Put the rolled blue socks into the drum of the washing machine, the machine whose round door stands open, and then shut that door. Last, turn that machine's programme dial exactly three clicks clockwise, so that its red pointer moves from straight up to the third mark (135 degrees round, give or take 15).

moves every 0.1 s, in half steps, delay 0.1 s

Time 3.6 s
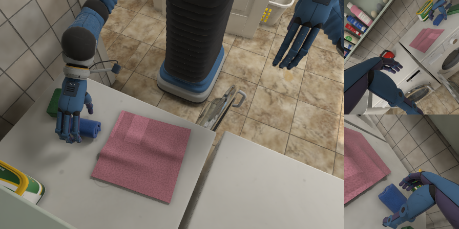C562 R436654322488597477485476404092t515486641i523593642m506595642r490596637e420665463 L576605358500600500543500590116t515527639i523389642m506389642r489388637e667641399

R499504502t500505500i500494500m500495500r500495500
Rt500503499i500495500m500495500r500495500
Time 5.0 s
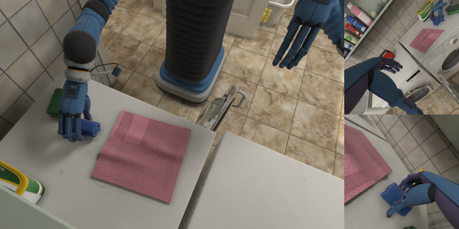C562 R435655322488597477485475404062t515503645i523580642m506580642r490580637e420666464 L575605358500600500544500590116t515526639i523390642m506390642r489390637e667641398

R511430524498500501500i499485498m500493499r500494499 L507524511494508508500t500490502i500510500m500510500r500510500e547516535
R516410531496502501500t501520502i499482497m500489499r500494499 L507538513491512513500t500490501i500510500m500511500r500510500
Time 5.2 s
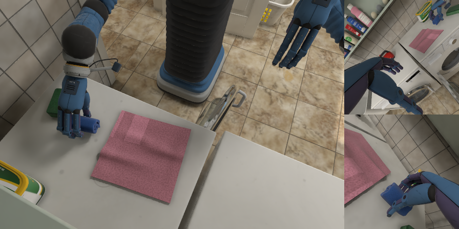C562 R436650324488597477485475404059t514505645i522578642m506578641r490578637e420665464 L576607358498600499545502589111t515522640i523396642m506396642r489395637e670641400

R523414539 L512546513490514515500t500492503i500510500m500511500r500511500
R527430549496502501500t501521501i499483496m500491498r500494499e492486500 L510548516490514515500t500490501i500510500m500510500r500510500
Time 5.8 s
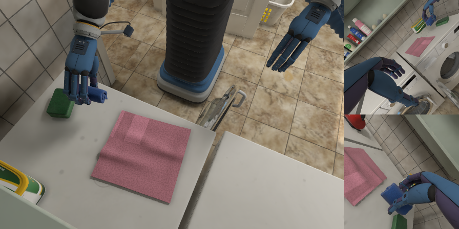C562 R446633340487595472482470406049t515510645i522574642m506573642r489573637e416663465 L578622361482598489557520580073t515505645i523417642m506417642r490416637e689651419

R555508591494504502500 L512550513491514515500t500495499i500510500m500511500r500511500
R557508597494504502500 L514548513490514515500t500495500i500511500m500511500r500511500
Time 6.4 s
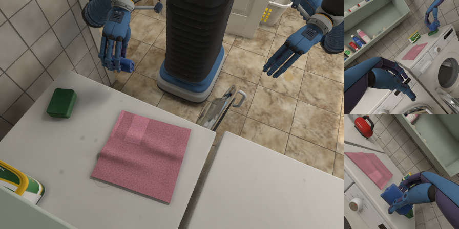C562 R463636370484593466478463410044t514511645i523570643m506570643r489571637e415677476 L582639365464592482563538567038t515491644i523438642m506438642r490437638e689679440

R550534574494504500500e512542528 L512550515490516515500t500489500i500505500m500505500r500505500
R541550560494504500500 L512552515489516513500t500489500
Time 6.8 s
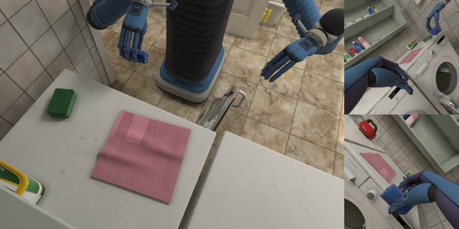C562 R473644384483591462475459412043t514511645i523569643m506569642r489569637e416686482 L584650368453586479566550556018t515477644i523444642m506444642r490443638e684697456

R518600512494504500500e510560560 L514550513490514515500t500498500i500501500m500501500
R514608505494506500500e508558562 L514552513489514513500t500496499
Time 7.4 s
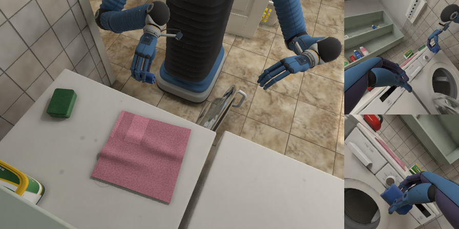C562 R477678385480588457471453416044t514511645i523570643m506569643r490569637e418704501 L587667371436574478564567539012t515472645i523445642m506445642r490444637e674715478

R510614497492504500500e517544557 L511552511490514515500
R510610497494504500500e522540552 L512552513489516513500
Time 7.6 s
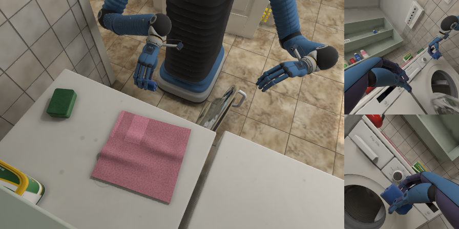C562 R478690384479587455470451418044t515511645i523570643m506569643r490569637e420708508 L588672372431569479561572533012t515472644i523445642m506445642r490444637e669720483

R510608497494504500500e525538547 L509552512489516513500
R514608498492504502500e526534545 L509552510490514515500
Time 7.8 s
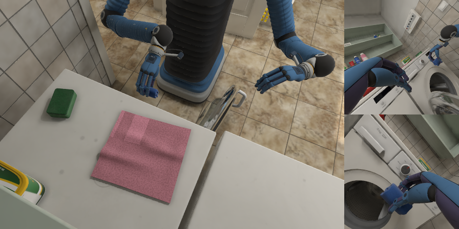C562 R479702384479586454469449420044t515511645i523570643m506569643r490569637e422713514 L589678373426564480559576526012t514472644i523445642m506445642r490444637e665723488

R512610499492506502500e528534542 L509554512490514515500
R512608499492506500500e531532539 L509550512489516513500
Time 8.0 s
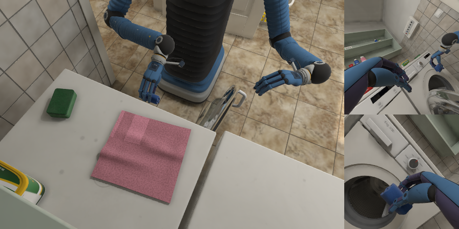C562 R480714383477585452468447422044t515511645i523570643m506569643r490569637e424717519 L590684374421559481556581520012t514472644i523445642m506445642r490444637e660727491

R508606500494504500500e528528536 L509544510490514511500
R506602498494504500500e527524530 L508536508494510510500
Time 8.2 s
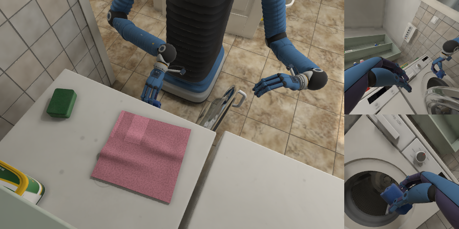C562 R482726383476584450466445424044t515511645i523570643m506569643r490569637e427720523 L591689376418554483553584513012t514472644i523445642m506445642r490444637e655729494

R501578496 L506526507496508507500
R501550498496502501500 L503516503497506503500
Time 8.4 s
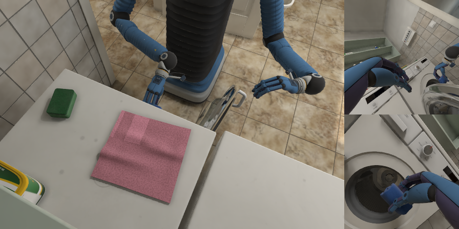C562 R482736382476583449465444425044t515511645i523570643m506569643r490569637e430722526 L592693376415551485550586510012t514472644i523445642m506445642r490444637e652730495

R502522499 L501504502
hold
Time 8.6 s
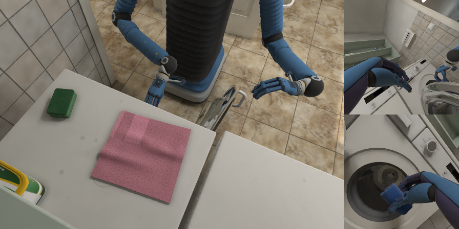C562 R482741382475582449465443426044t515511645i523570643m506569643r490569637e432724528 L592694376414550486549587508012t514472644i523445642m506445642r490444637e651731495

Ri498486496m500495498r500497500 L499496502500500500500
R499496502
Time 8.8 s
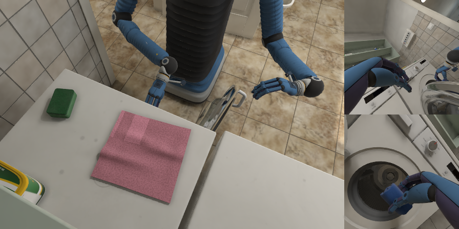C562 R482741382475582448465443426044t515511645i523570643m506569643r490569637e433724528 L592694376415550486549587508012t514472644i523445642m506445642r490444637e651731495

hold
Rr500495499
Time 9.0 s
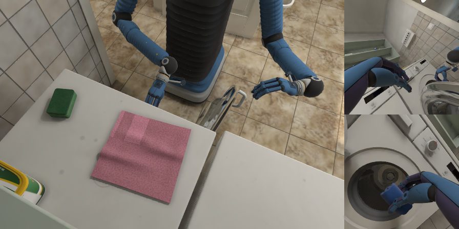C562 R482742382475582448465443426044t515511645i523570643m506570643r490570638e433724528 L592694376414550486549587508012t514472644i523445642m506445642r490444637e651731495

R500496500
L499492504
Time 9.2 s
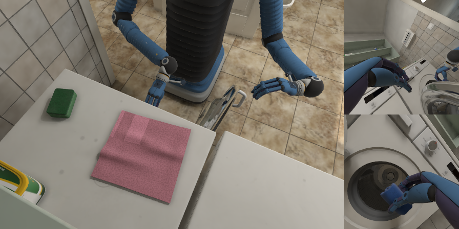C562 R482742382475582448465443426044t515511645i523570643m506570643r490569638e432724528 L592694376414550486549587508012t514472644i523445642m506445642r490444637e651731495

R502496499
hold
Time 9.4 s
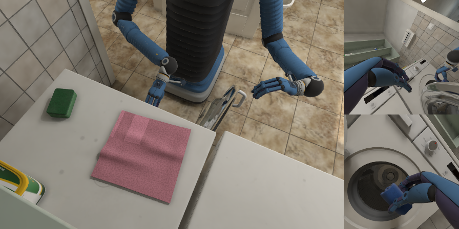C562 R482742382475582448465443426044t515511645i523570643m506570643r490569638e433724528 L592694377414550486549587508012t514472644i523445642m506445642r490444637e651731495

hold
hold
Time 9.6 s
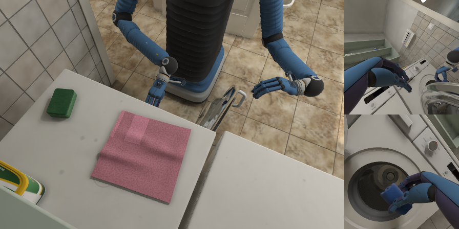C562 R482741382475582448465443426044t515511645i523570643m506570643r490569638e433724528 L592694377414550486549587508012t514472644i523445642m506445642r490444637e651731495

R501502504 L499502502e493508498
R501516504e500520500 L499516502e489522499
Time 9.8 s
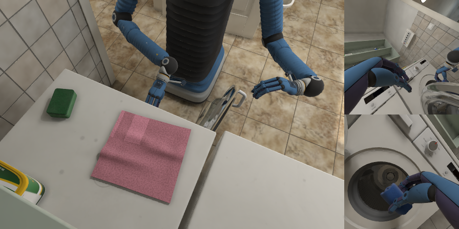C562 R482741382475582448465443426044t515511645i523570643m506570643r490569638e433724528 L592694377414550486549587508012t514472644i523445642m506445642r490444637e651731495

R502536506e500540500 L501534504e489540499
R501550504e502554501 L501546504502500499500e490550501
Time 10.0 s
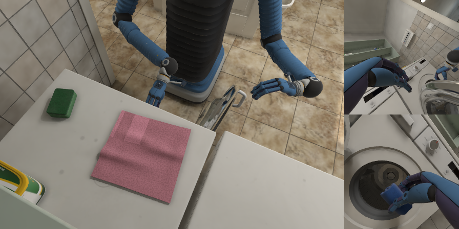C562 R483745382475582449465443426044t515511645i523570643m506570643r490569638e433726528 L592697377415550486549587508012t514472644i523445642m506445642r490444637e650733496

R501558504499500498500e507558502 L499554502e490554501
R501546502e504554499 L499546502e493550498
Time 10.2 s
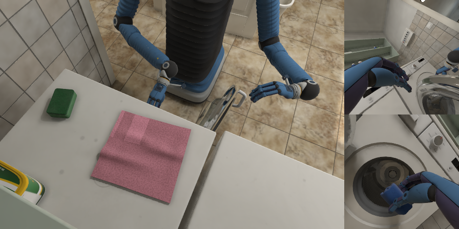C562 R483751383475582449464443426044t515511645i523570643m506570643r490569638e433731528 L592703377415550486550586509012t514472644i523445642m506445642r490444637e649738496

R501538502500500500500e501554498 L499540502e495548497
R500536500i499487496e501554496 L499536502e497548495
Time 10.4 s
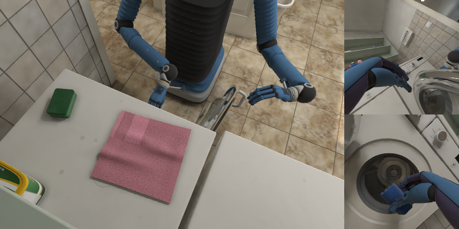C562 R483757383475582449464443426044t515511645i523570643m506570643r490569638e433737529 L592709377415550487550586509012t514472644i523445642m506445642r490444637e648743496

R500538500e501554498 L501538502e497548497
R498534501e501554498 L500534500e497548495
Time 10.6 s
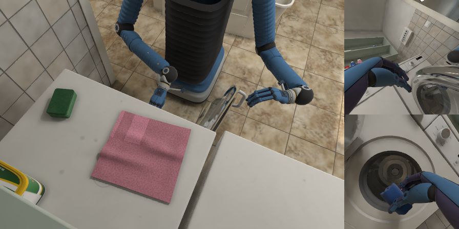C562 R483761383475582449464443426044t515511645i523570643m506570643r490569638e433743528 L592713377415550487550586509012t514472644i523445642m506445642r490444637e648748496

R498528499498500501500e498552494 L498528501498500501500e498548492
R497516497e495550489 L498518501e499548488
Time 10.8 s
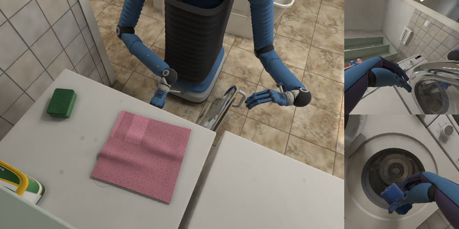C562 R483765383475582449464443426044t515511645i523570643m506570643r490569638e434749528 L592717377415550486549586509012t514472644i523445642m506445642r490444637e648753496

R497498497498500501500e495530489 L500502500498500501500e497530488
hold
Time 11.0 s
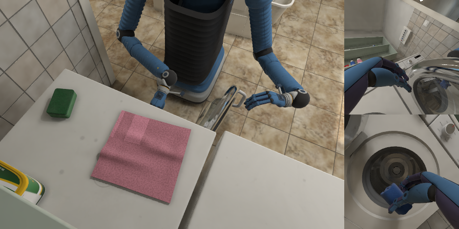C562 R483767382475582449464443426044t515511645i523571643m506570643r490569638e433754527 L592719377415550486549586509012t514472644i523445642m506445642r490444637e648758495

hold
hold
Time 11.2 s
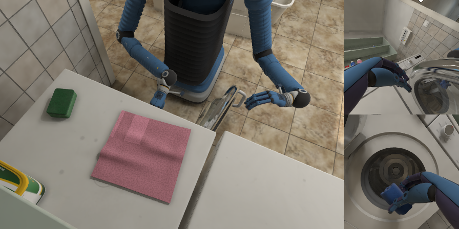C562 R483765382475582448465442427044t515512645i523571643m506570643r490569638e432755526 L592718377415550486549587508012t514472644i523445642m506445642r490444637e648760493

hold
R491504482
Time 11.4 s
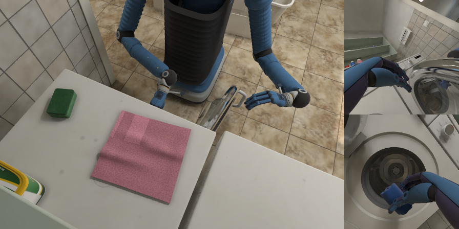C562 R483766382475582448464442426044t515511645i523571643m506570643r490569638e433755527 L592718377414550486549587508012t514472644i523445642m506445642r490444637e647760494

R481510460
R469518436502500499500e498488455
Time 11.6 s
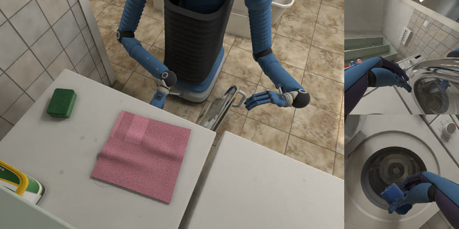C562 R481767379475582448464442426044t515511645i523571643m506570643r490569638e433755526 L592718377414550486549587508012t514472644i523445642m506445642r490444637e647760494

R460524418503500497500e497482443
R454524405503500497500e501480434
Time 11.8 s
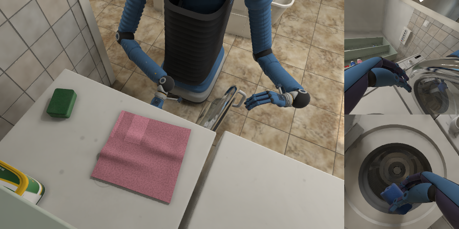C562 R478769372475582449464443426044t515511645i523571643m506570643r490569638e433754522 L592719377415550486549587508012t514472644i523445642m506445642r490444637e648760494

R454526405503500497500e507478432
R452528405e509476431
